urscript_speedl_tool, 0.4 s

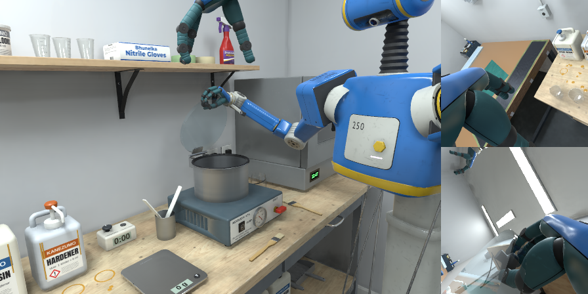R -63 69 1195, -73 40 -55, -5 -84 -54, 18, tips 15 30 124, 22 66 125, 4 60 124. L -2 -49 511, 0 100 0, 93 0 38, 96, tips 15 12 123, 21 -106 124, 4 -106 125. Base. Camera 549, -1 21 98, 100 4 0

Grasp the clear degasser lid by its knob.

speedl(in_tool([-0.072, -0.014, 0.007, -0.01, 0.14, 0.31]), a=5) # right
rq_move(246) # right
set_thumb([0.000, 0.000, 0.000]) # right
set_index([0.000, 0.000, 0.000]) # right
set_middle([0.000, 0.000, 0.000]) # right
speedl(in_tool([0.000, 0.000, 0.000, 0.00, 0.00, 0.00]), a=5) # left
rq_move(0) # left
set_thumb([0.000, 0.000, 0.000]) # left
set_index([0.000, 0.000, 0.000]) # left
set_middle([0.000, 0.000, 0.000]) # left
set_base([0.000, 0.000, 0.000])
